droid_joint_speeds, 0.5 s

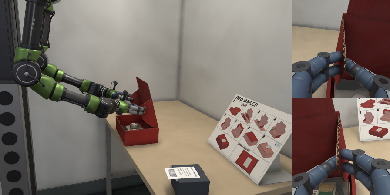R joints -7 -20 86 107 -40 -16, 497 -109 190, 97 8 -24, 6 -100 -7, 0, tips 0 -9 145, 12 6 145, -12 7 145. L joints -1 -20 86 102 -45 -13, 499 127 190, 97 -9 -24, -7 -99 7, 0, tips 0 8 145, 12 -7 145, -12 -7 145. Torso joints 834. Base. Camera 136 -1285 553, 30 92 -24, 95 -30 2

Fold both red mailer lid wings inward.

[-0.01, 0.02, -0.18, 0.29, -0.10, -0.41, 1.00, 0.000, 0.000, 0.000, 0.000, 0.000, 0.000, 0.000, 0.000, 0.000, 0.00, 0.01, -0.16, 0.25, -0.07, -0.37, 1.00, 0.000, 0.000, 0.000, 0.000, 0.000, 0.000, 0.000, 0.000, 0.000, 0.000, 0.000, 0.000, 0.000]
